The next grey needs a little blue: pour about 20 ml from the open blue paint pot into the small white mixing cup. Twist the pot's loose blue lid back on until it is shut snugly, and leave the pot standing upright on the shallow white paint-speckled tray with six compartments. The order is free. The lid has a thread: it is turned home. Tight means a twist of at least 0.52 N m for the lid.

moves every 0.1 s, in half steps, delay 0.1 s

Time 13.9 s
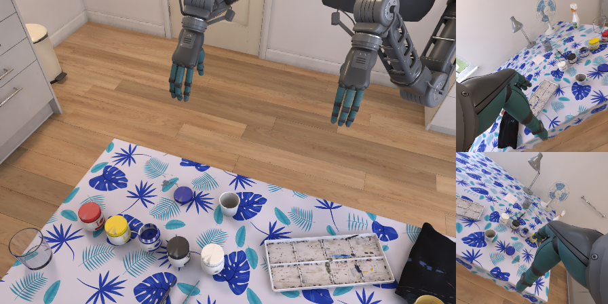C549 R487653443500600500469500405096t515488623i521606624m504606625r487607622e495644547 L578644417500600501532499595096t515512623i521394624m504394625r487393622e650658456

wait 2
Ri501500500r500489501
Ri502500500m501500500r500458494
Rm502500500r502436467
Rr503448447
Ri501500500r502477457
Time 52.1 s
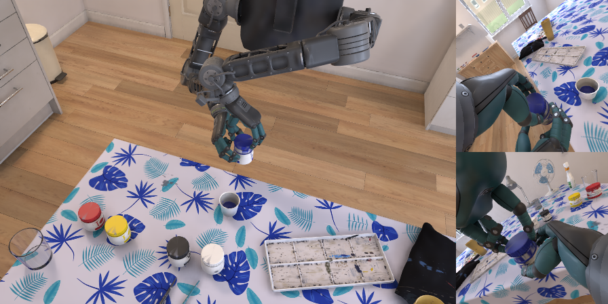C549 R523707433573542446441500420052t515512624i525578625m506580625r490543556e474728556 L523694431501600495408502538049t516488624i525424625m507423625r490457556e586624452

L502510499
L500510500
L500510500
L500512500t503454485m499523493
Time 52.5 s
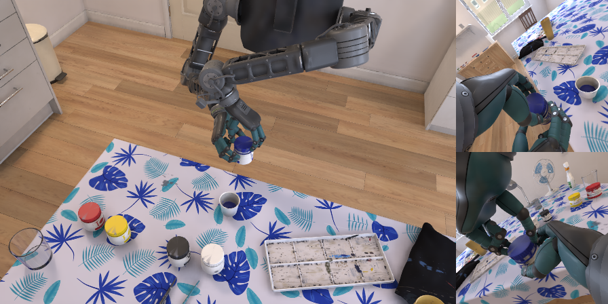C549 R523707433573542446441500420052t515512624i525579625m506580625r490543556e474728556 L523697431501600495408503538049t516488624i525424625m507423625r490457556e585626452

L500512500
L499510498e501516494
L499508498e501516494
R500500500500500500500 L500500500e500494503
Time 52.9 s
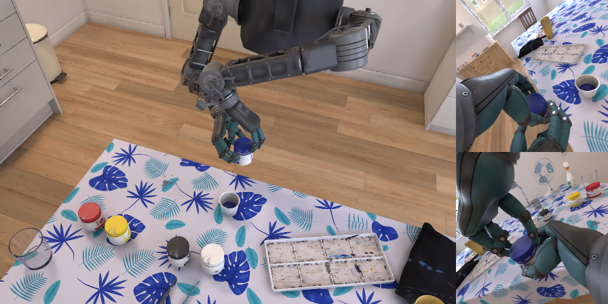C549 R523707433573543446440500420052t514513624i525579625m506580625r490543556e475728556 L523698431501600495408503538049t515487624i524424625m506423625r490457556e585628451

Le498490504
L500500500
hold
L500500500
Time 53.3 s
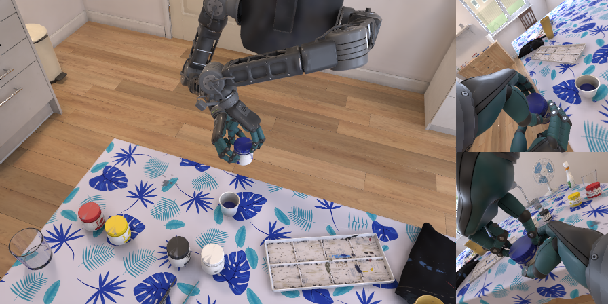C549 R523707433573543446440500420052t514512624i525578625m506580625r490543556e475728556 L523698431501600495408503538049t515487624i524424625m506422625r490457556e585626451

Rt506550482i496472493m499472491
L500500500500504500500
L500500500500518500500
L500500500502536499500
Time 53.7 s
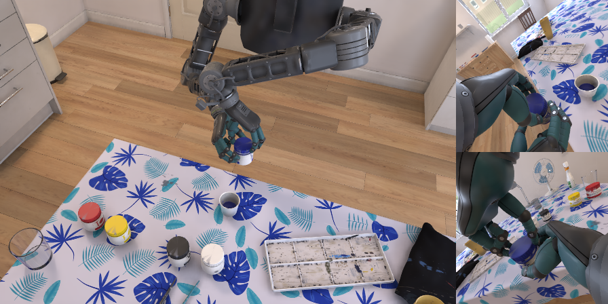C549 R523707433573543446440500420052t515512624i524578625m505580625r490543556e475728556 L523698431500600495410503543049t515488624i524424625m506422625r490457556e586626451

L499502498502562499500
L500502497500586497500e548468492
L500500497502602496500
L500500500502610496500e578470489
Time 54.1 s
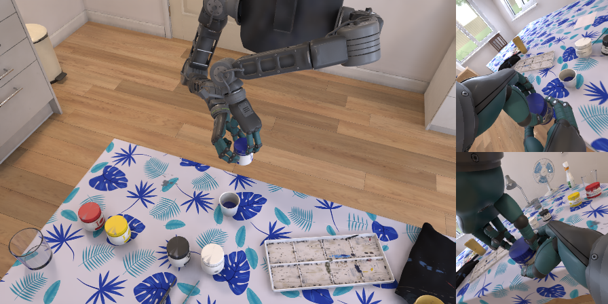C549 R523707433573543446440500420052t516512625i523578625m505580625r490543556e475727556 L523698431500600496447503585049t515488624i524424625m506423625r490457556e595620450

L499502498502612496500
L499502498502614496500e598488488
L499502498502614496500
L499500498502612496500e601510491
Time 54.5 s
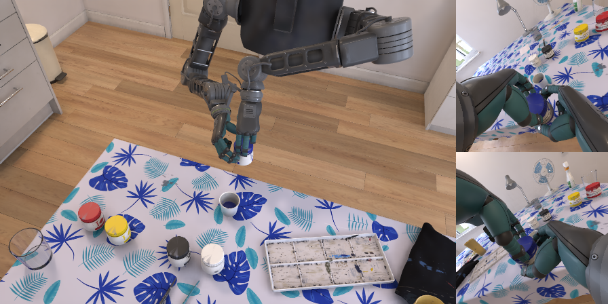C549 R523708433572543446440500420052t516512625i523578625m505580625r490543556e475728556 L522698431500600497516503599049t515488624i524424625m506423625r490457556e609618447

L500502500503604497500
L500502500502598499500e568508502
L499502498502586499500
L499502498502574499500
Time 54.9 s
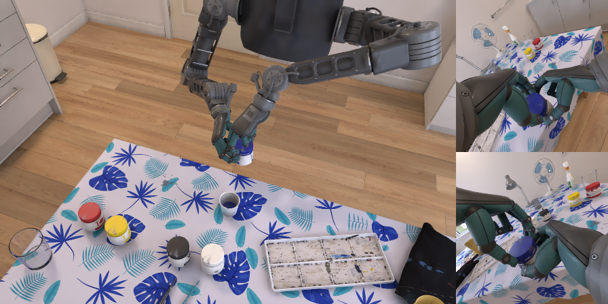C549 R523708433572543446440500420052t515512625i523578625m505580625r490543556e475728556 L522698432501600498582500557049t515488624i524424625m506423625r490457556e628620447

Rt503550482i498473493 L499502498503568500500
L497502497503568500500
L497502497503568497500e517580479
L497500497503570497500e507600477
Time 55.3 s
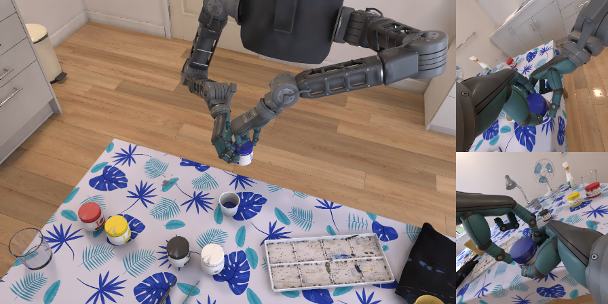C549 R523708433572543446440500420052t515512624i524578625m505580625r490543556e475728556 L522698432501600498598499517049t516488624i524424625m506423625r490457556e632625445

L499502498503574497500
L499502498503582497500
L499502498503590497500
L499502498505598496500
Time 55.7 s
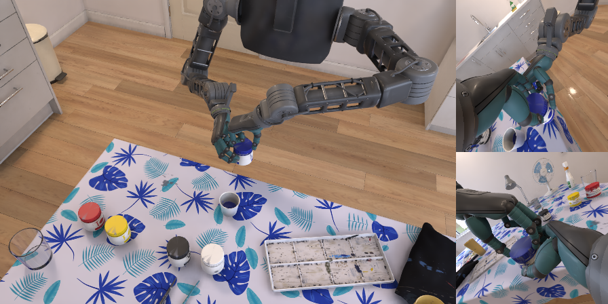C549 R523708433572543446440500420052t515512624i524579625m505580625r490543556e475727556 L522698432503600498593497463049t517488624i524424625m506423625r490457556e631642441

L499502498503606495500e409526496
R501498502 L500500500503604495500
L500500500503594495500t500454485i497524494
L500500497505574496500
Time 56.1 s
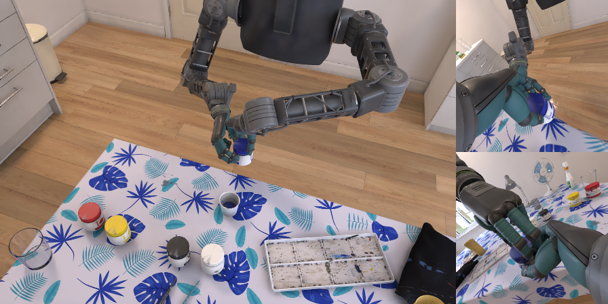C549 R523707433572543446440500420052t515512624i524579625m505580626r490543556e475729556 L523698432503600497544496411049t518488624i524424625m506423625r490457556e614649440

L500502497503556497500e441498509
L500502500500534497500
hold
L499502498
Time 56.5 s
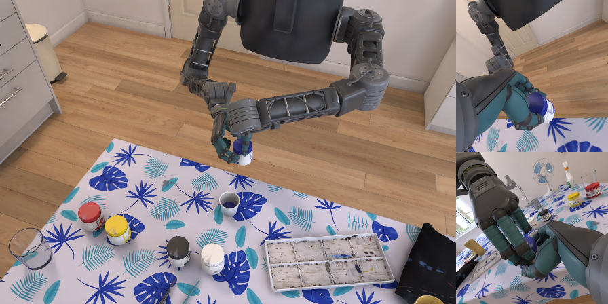C549 R523707433572543446440500420052t515512624i524578625m505580626r490543556e475728556 L523698432503600497511496401049t516488624i525424625m506423625r490457556e602649442

hold
hold
L499500498502510499500
L499500498502522499500
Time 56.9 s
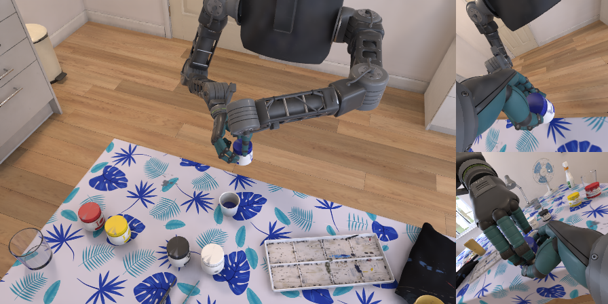C549 R523707433572543446440500420052t515512624i524579625m505580626r490543556e475728556 L523698432503600497508496400049t516488624i525424625m506423625r490457556e601649442

L499500498502530499500
L499502498502534499500
L499502498500534497500
L499502498500534497500t498454485
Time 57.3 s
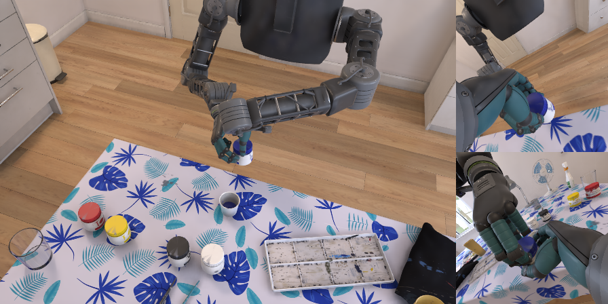C549 R523707433572543446440500420052t515512624i524578625m505580626r490543556e475728556 L523698432503600497486497401049t519488624i524423626m506423625r490457556e595649444

L499500498500536497500e469492512
L502500499502536499500
Rt501550482 L502500499500530497500
L500502500499520498500t494454485i498526493e481490505
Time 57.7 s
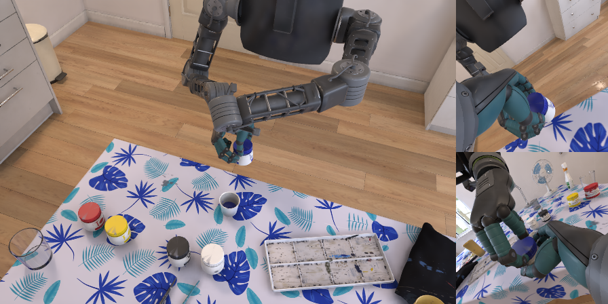C549 R523707433572543445439500421052t516512625i524578625m505579625r490543556e476728556 L523698432503600497464498407049t521488624i523423626m505424625r490457556e590648445

L500502500499516498500
L502502499500514500500t491454484m501521492
L500502497502514499500e487492506
L499502498502514499500
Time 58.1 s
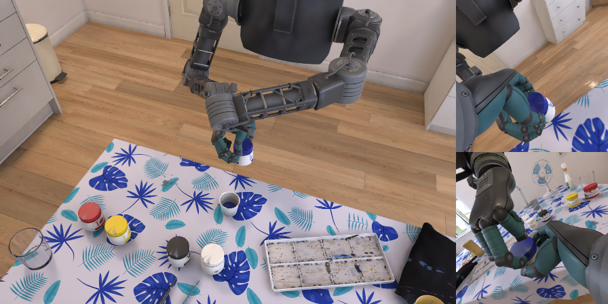C549 R523707433571543445439500421052t516512625i524578625m505579625r490543556e476728556 L523698432503600496458498409049t521488624i523423626m506424625r490457556e589647446

L500502500499516498500t490453484
L500502500499516498500
Rt499550483i498473494 L500502500500516500500
L500502500500514500500t489454484e490492503
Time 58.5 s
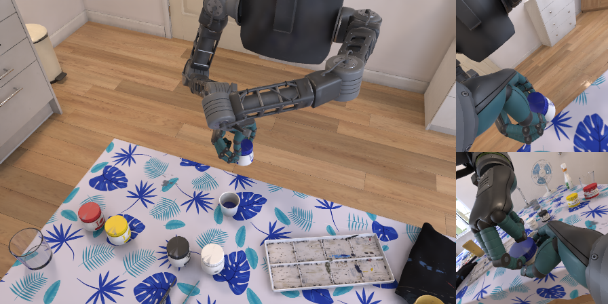C549 R523707433571543444438500421052t516512625i523578625m505579625r490543556e476728556 L523698432503600496449498414050t520488624i523423626m506424625r490457556e587646447

L500502500500516500500
L500500500500516500500
L500502500500516500500t488454484e490492503
L499502498500516500500
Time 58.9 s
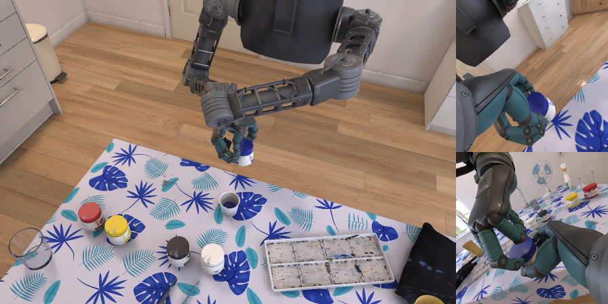C549 R523707433571543444438500421052t516512625i524578625m505579625r490543556e476728556 L523698432503600496444498417049t519488624i523423626m506424625r490457556e586645447

R500500500500500500500 L500500500500500500500
hold
hold
Rt499551482i498474494m501475492 L498500501500504500500t491454485i498525494
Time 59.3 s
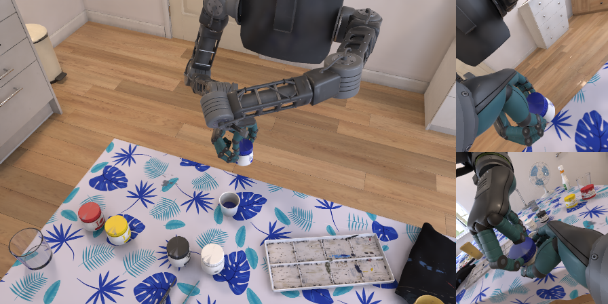C549 R523707433570543442436500423052t515511625i524578625m505578625r490543556e478728557 L523698432503600496445498417049t515488624i524423625m506424625r490457556e586644447

hold
Rt500544487i499478495m501478494
Rt498520497i499491499m500490498
Rt500499500i500501500m499500500
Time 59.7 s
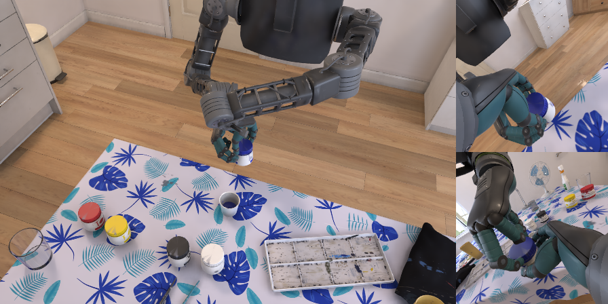C549 R522707433570543443436500423052t516511625i524578625m505579625r490543556e478728557 L523698432503600496445498416050t514488624i524423625m506423625r490457556e586644447

Rt500497500i499503500m499503500 L500500500
Rt500496499i500504500m500505500 Lt501455485i498523494
Rt500488499i500514500m501513500r500499504 Lt513459489i497520495m498524492
Rt500487499i500516500m501520499r500498506 Lt521468496i497514497m498521494r500499500
